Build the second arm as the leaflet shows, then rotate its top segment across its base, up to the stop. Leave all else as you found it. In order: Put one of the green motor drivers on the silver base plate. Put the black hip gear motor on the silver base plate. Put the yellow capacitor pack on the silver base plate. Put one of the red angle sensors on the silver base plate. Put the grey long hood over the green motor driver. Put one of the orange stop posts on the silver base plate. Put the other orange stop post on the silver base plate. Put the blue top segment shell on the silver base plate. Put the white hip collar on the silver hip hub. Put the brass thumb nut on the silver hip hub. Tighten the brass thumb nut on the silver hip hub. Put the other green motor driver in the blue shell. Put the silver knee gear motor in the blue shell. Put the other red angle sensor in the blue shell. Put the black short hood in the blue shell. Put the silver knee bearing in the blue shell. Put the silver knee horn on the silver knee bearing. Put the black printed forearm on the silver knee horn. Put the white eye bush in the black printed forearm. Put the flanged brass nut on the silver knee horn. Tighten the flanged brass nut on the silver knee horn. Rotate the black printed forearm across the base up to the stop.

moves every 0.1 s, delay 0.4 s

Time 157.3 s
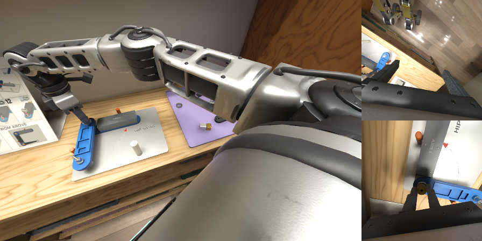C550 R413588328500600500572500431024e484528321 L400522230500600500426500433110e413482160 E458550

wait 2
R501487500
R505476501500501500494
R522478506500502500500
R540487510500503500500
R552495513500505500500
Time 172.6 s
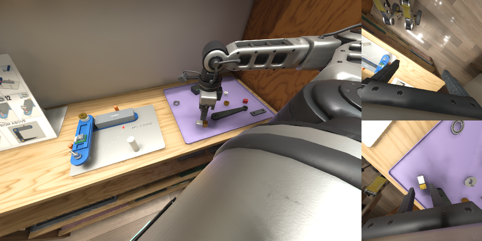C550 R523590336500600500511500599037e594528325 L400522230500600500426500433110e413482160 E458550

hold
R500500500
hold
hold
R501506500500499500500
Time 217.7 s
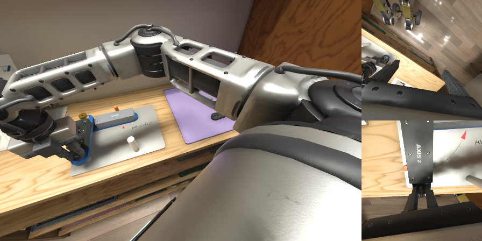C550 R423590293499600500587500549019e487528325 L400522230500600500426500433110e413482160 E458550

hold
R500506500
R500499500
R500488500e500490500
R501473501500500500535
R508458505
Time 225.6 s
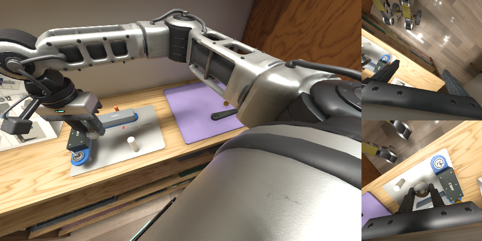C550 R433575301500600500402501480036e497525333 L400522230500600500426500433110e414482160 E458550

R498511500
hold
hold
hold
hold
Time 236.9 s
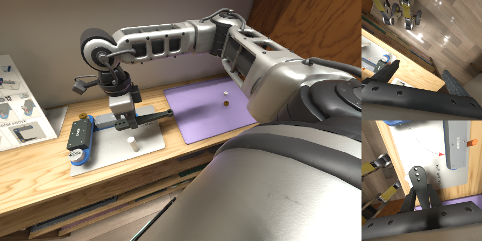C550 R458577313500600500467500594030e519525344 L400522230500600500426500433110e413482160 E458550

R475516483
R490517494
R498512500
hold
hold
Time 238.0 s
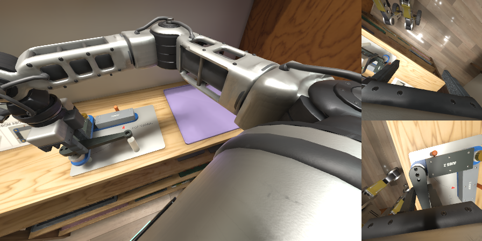C550 R433580296500600500467500594030e496527332 L400522230500600500426500433110e413482160 E458550

R500502500
R500501500
R500501500
R500501500500501500500
R500501499e500498500
R500501499e499497499
R500501500500499500500
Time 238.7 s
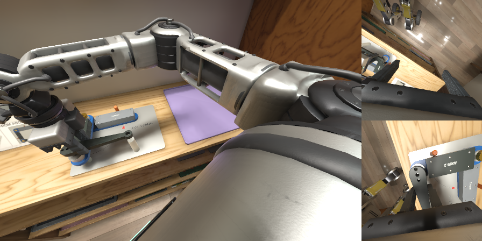C550 R433581297500600500467500594030e496527332 L400522230500600500426500433110e413482160 E458550

R501501501500498500500
R500501500500499500500
hold
R500501500
hold
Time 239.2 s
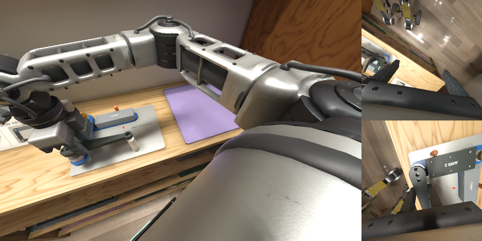C550 R433581296500600500468500595030e496526332 L400522230500600500426500433110e413482160 E458550

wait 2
R500503500
R500506500
R500505500
R500502500
R499501500
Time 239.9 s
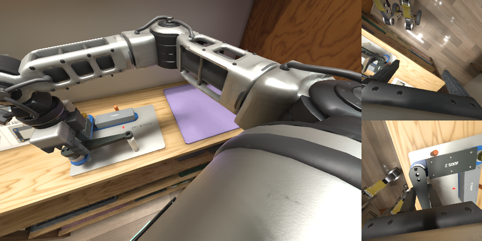C550 R433582296500600500467500594030e496527332 L400522230500600500426500433110e414482160 E458550

R499501500500501500500
R500501499
hold
R501501500
R501501500500499500500
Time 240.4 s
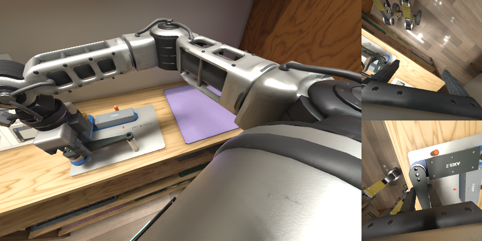C550 R432584297500600500467500594030e496528332 L400522230500600500426500433110e413482160 E458550

R500501500
R500502500
hold
hold
hold
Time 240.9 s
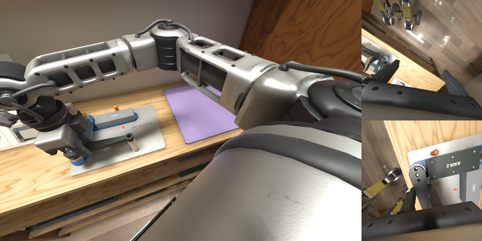C550 R433584296499600500467499594030e496528332 L400522230500600500426500433110e413482160 E458550

R500504500
R500509500
R500511500
R500512500
R500513500
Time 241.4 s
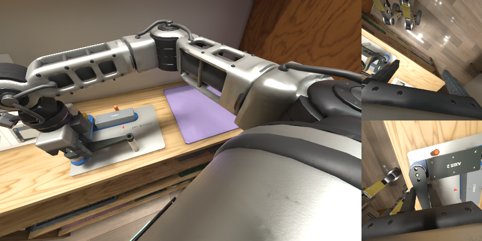C550 R433585297500600500467499594030e496528332 L400522230500600500426500433110e413482160 E458550

hold
hold
R501508500
R501504500
R501501500
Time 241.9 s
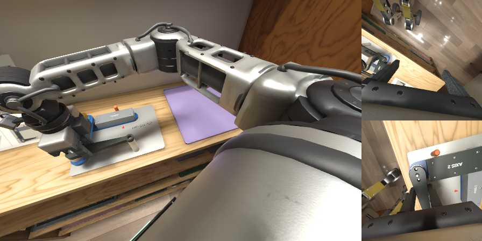C550 R432586297499600500467499594030e495529332 L400522230500600500426500433110e413482161 E458550

R501498500
hold
hold
R500499499500500499510
R500500499
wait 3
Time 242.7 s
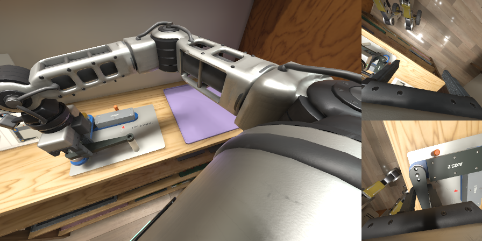C550 R433586297499600500467500594030e496529332 L400522230500600500426500433110e414482160 E458550

hold
R501488501
R504476503500501500494
R516469512
R531471522
R543481530
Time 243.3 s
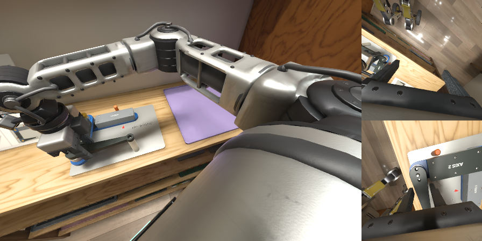C550 R433586296500600500467500594040e495529332 L400522230500600500426500433110e414482160 E458550

R549493534
R552502536
R552507536
R552509536
R552509536
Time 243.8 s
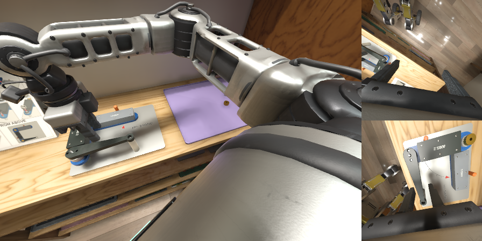C550 R447573307500600500467500595034e514522342 L400522230500600500426500433110e413482160 E458550

R552509536e563504500
R551509536e560501494
R551509536
R551509536
R551509536
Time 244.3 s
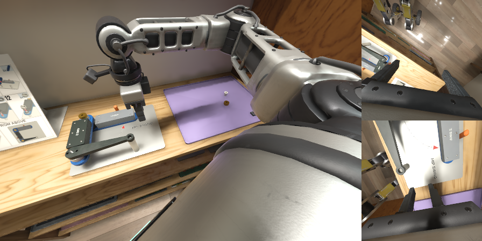C550 R475576326499600500467500595034e547526347 L400522230500600500426500433110e413482160 E458550

R551509536
R551508536
R551508535
R551508535
R551508536
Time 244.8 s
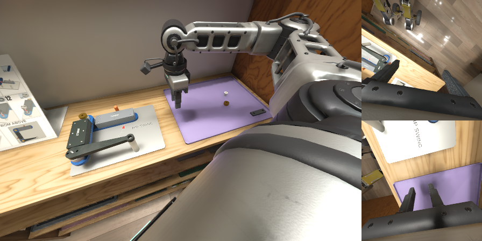C550 R499581344500600500467500595034e572528340 L400522230500600500426500433110e413482160 E458550

R551509536
R550509536
R551509536
R550510535
R546516532
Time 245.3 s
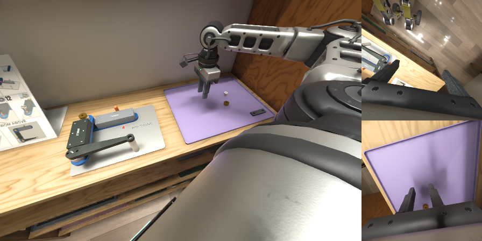C550 R530586365500600500468500595034e593528326 L400522230500600500426500433110e413482160 E458550

R539521528
R524522517
R509519507
R501511502
hold
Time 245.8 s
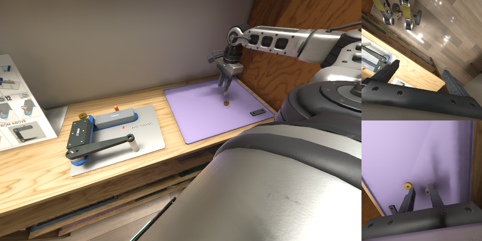C550 R556592383500600500468500595034e595528324 L400522230500600500426500433110e413482160 E458550

hold
hold
hold
hold
R499505499
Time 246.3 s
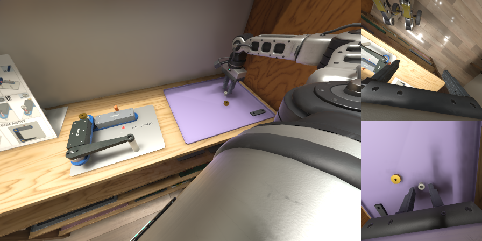C550 R561599386500600500467500595034e595528324 L400522230500600500426500433110e413482160 E458550

R499510499
R500511499
R500508500
R500504500
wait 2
R501500500500500500466
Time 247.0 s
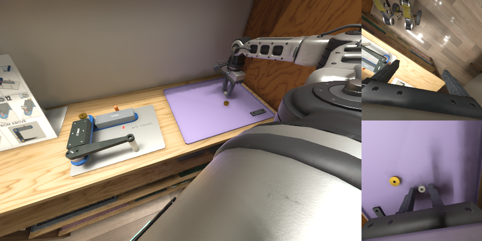C550 R560602386500600500467500595034e594529325 L400522230500600500426500433110e413482160 E458550

hold
hold
hold
hold
hold
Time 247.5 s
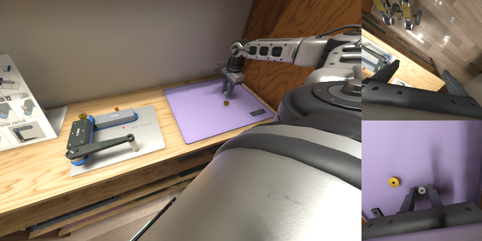C550 R560603386500600500467500595017e594529325 L400522230500600500426500433110e413482160 E458550

R495490496
R487481491
R472479479
R459483468
R452486461
R450488460
R450488460
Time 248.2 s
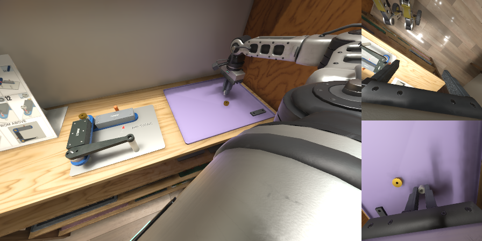C550 R556598383500600501468499595016e595528324 L400522230500600500426500433110e413482160 E458550

R450488460
R449487460e480501518
R449487460499499500500e474499522 Le499498499
R450488459e468499525
R450488460e462500526
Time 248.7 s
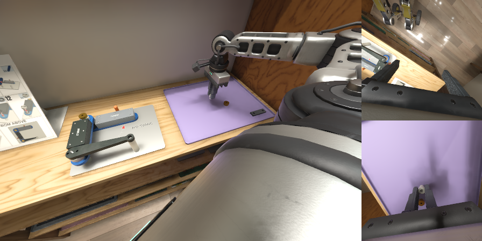C550 R531590363500600501467499595016e592529327 L400522230500600500426500433110e413482160 E458550

R450488460e456498526
R450487460e449496523
R450487460e444495520
R450488460e441496516
R450488460e436493510
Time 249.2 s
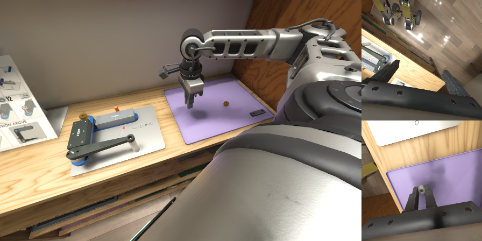C550 R506585343500600500467500594016e578529337 L400522230500600500426500433110e413482160 E458550

R450488460
R452490461500500501500
R456493465
R470502477
R486511489
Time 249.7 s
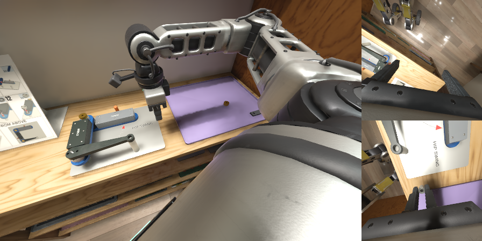C550 R477577319501600500467500594016e539525347 L400522230500600500426500433110e413482160 E458550

R496510497
hold
hold
hold
hold
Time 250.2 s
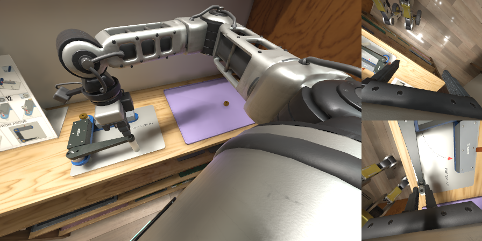C550 R461578306500600500467500594016e522525345 L400522230500600500426500433110e413482160 E458550

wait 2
R500504500504500509500
R500507500508500517500
R501506499508500517500
R501504499506500512500
R501502499503500506500
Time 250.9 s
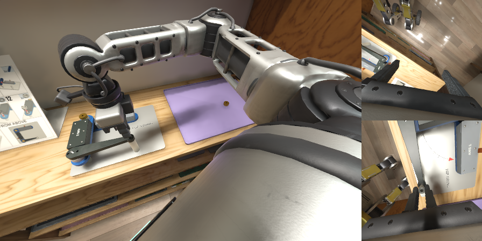C550 R461578306495600502467496594016e524526345 L400522230500600500426500433110e413482160 E458550

R501501499
R502501499
R502502500
R502502500
R502501499499500499500
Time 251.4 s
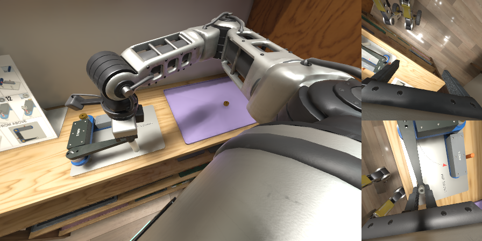C550 R461580306477597511469481593016e529527346 L400522230500600500426500433110e413482160 E458550

R501501499497500494500
R500502500495500488500
R499502500493500484500
R498501500491500483500
R498500500494500489500
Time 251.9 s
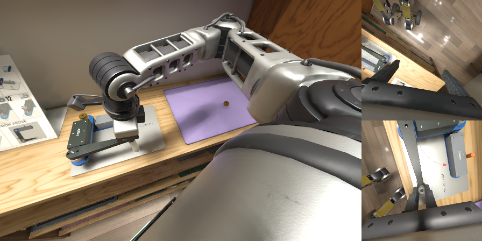C550 R461581306479597510469484594016e529528346 L400522230500600500426500433110e413482160 E458550

hold
hold
R500505501
R500511501
R500513500
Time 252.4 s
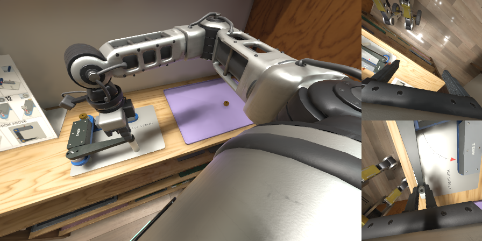C550 R461581306500600500467500594016e522527345 L400522230500600500426500433110e413482160 E458550

R500513500
R500514500
hold
hold
R500505501e499498500
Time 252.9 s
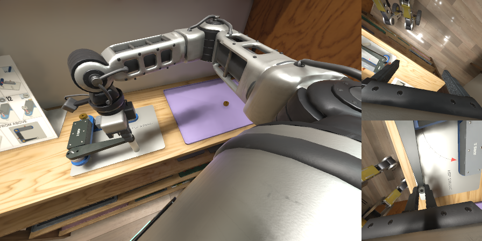C550 R460584307499600500467499594016e522529345 L400522230500600500426500433110e413482161 E458550

R500499501
R500498501
hold
hold
hold
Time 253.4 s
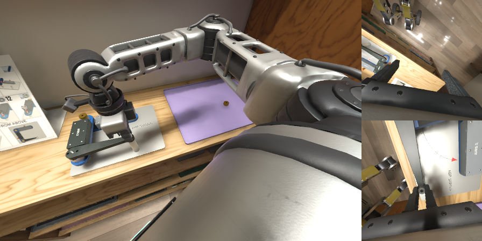C550 R461583306500600500467500594016e522527345 L400522230500600500426500433110e413482160 E458550

R500499500500500500511
R500500500
hold
hold
hold
hold
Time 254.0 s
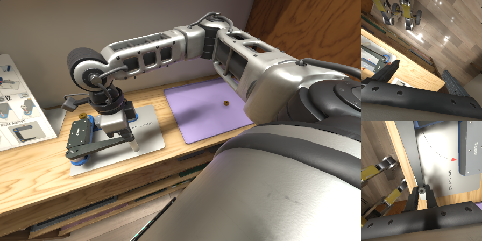C550 R461583306500600500467500594027e522527345 L400522230500600500426500433110e413482160 E458550

R502490501500499500500
R507481504500497500515
R523483515500493500500
R539491525500488500500
R548501531500485500500
R550507532500485499500
R550511532500485499500
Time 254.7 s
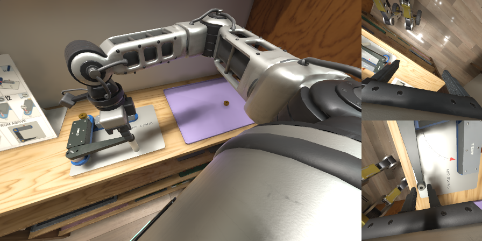C550 R462579307500600500465500594028e524525345 L400522230500600500426500433110e414482160 E458550

R550511532500484500500
R551511532500484500500
R551511532500484499500
R550511532500484499500
R550511532501484499500
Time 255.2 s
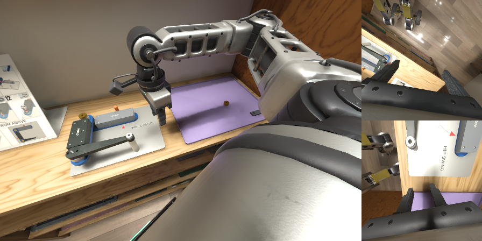C550 R489580325500600500440500580042e562528344 L400522230500600500426500433110e413482160 E458550

R550511533501484500500
R550511532500484500500
R550511532500484499500
R550511532500484499500
R550511533500484500500
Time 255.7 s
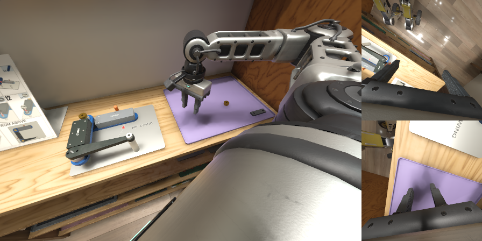C550 R516586342500600500420500559042e589528329 L400522230500600500426500433110e413482160 E458550

R550511532500484500500e514500482 Le500499500
R547513529501485500500
R540515526501487500500
R526517516500492499500
R510516507500496499500
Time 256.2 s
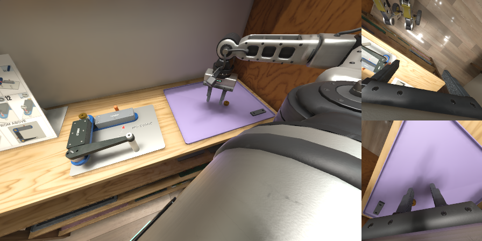C550 R543592359500600499406500534042e601527316 L400522230500600500426500433110e413482160 E458550

R502510502
hold
hold
hold
hold
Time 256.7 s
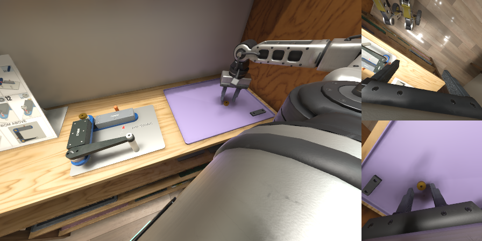C550 R558600369500600499402500518042e602527315 L400522230500600500426500433110e413482160 E458550

hold
R500507500
R500512500
R500513500
R500511500
hold
R501502500
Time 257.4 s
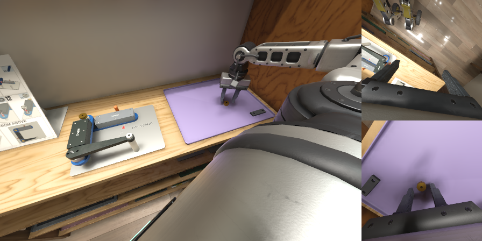C550 R558602369500600500402500518042e602527316 L400522230500600500426500433110e413482160 E458550

hold
R500500500500500500460
R500500500500500500460
R500500500500500500475
hold
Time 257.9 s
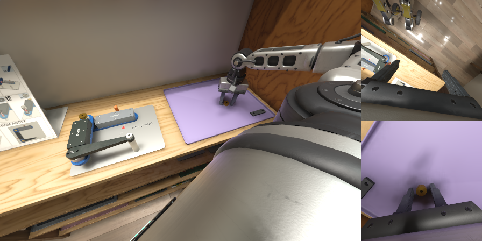C550 R558606369500600500402500518042e601527317 L400522230500600500426500433110e413482160 E458550

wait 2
R497488498501499500500
R492477496501497500500
R478471488500491500500
R463472480499484500500
R452477474500479500500
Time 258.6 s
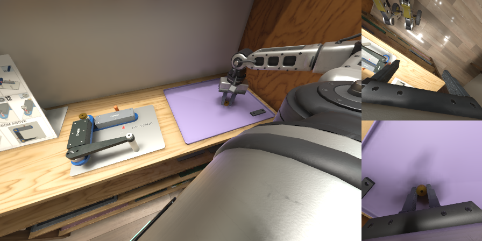C550 R557604368500600500402500518025e602527316 L400522230500600500426500433110e413482160 E458550

R448483471500478500500
R447486470499477500500
R446487470499477500500
R446488470499477500500
R446488470500477500500e463500531 Le500500499
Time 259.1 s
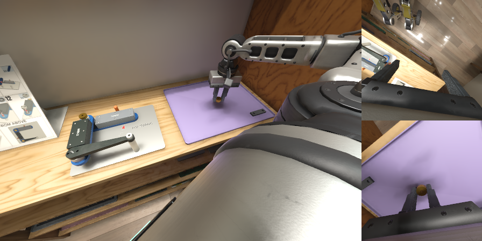C550 R537591358500600501401500488025e599527320 L400522230500600500426500433110e413482160 E458550

R446487470500477501500
R446487470500477501500
R447488469499477500500
R447487470500477500500
R446487470500477500500e438493517
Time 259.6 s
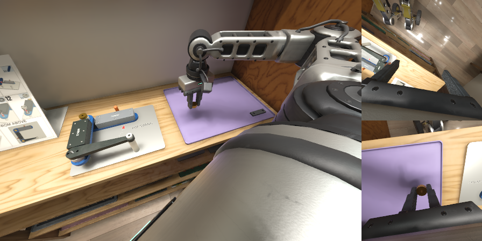C550 R508584341500600501415501448025e580528336 L400522230500600500426500433110e413482160 E458550

R446487470500477501500e436492511
R446487470499477501500e437492505
R446488470499477501500
R446487470500477500500
R447487470500477500500
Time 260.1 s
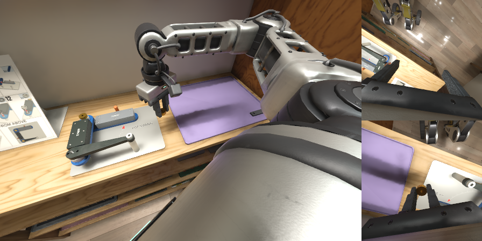C550 R480577325500600501445501417025e548526347 L400522230500600500426500433110e414482160 E458550

R446488470500477501500
R446490470500476501500
R446494469500476501500
R447500470500477501500
R453513474500480501500
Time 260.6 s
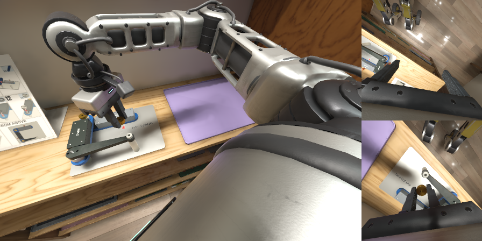C550 R451571309501600500485500401025e514522342 L400522230500600500426500433110e414482160 E458550

R462525480500484501500
R478527489500491501500
R492521497
R499512501
R500505501500500500500
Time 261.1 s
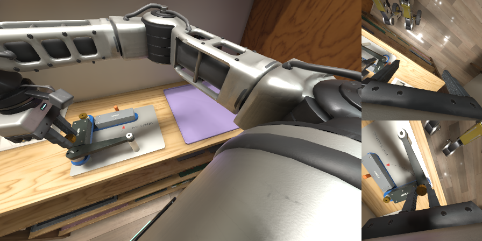C550 R425574294501600500524499403025e489524326 L400522230500600500426500433110e414482160 E458550

R500501501
hold
hold
hold
hold
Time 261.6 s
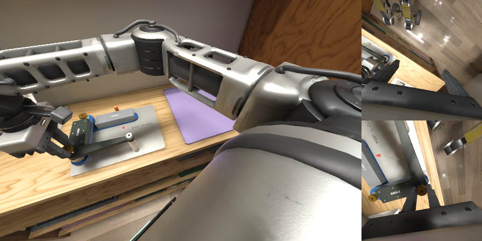C550 R423580293500600500527500404025e488527325 L400522230500600500426500433110e414482160 E458550

R501500501
R501501501
R500502501
R500503501
hold
R500501500
R499501499
R500501499
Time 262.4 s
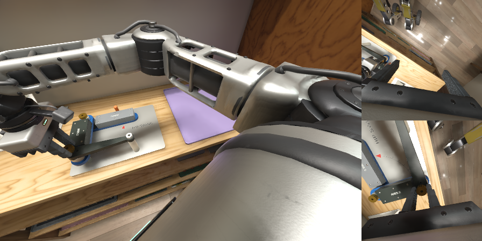C550 R423581293500600500526500404025e488527325 L400522230500600500426500433110e414482160 E458550

R501501500
R501501500
R500502500
R499503500
hold
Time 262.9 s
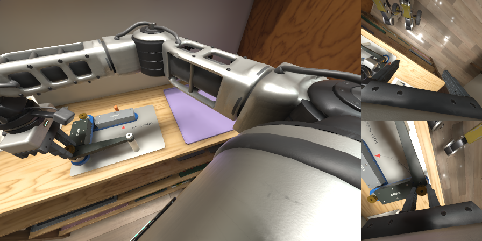C550 R423581293500600500526500404025e488528325 L400522230500600500426500433110e414482160 E458550

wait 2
R500502500
R500501500500503500500
R500501500500522500500
R500501501500542500500
R500501501500552500500
